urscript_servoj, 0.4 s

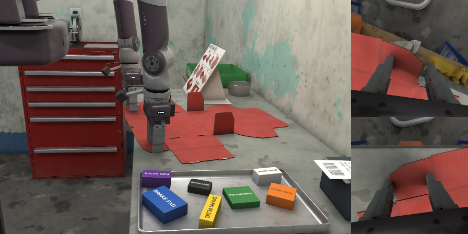R joints -2 28 70 75 40 9 -38, 357 -157 18, 0 10 -99, 1 99 10, 56. L joints 4 27 72 74 51 11 -55, 354 177 18, 1 -15 -99, 1 99 -15, 55. Torso joints 879. Base. Camera 163 -927 358, 29 90 -32, 95 -30 3
servoj([-0.0316, 0.4929, 1.2222, 1.3023, 0.7060, 0.1572, -0.6595]) # right
rq_move(102) # right
servoj([0.0719, 0.4686, 1.2632, 1.2867, 0.8859, 0.1933, -0.9583]) # left
rq_move(105) # left
set_torso([0.879])
set_base([0.000, 0.000, 0.0000])

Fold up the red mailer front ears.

servoj([-0.0889, 0.4511, 1.1814, 1.3757, 0.7082, 0.1591, -0.6052]) # right
rq_move(104) # right
servoj([-0.0179, 0.4696, 1.1452, 1.4156, 0.8582, 0.1521, -0.8438]) # left
rq_move(103) # left
set_base([0.000, 0.000, 0.0003])
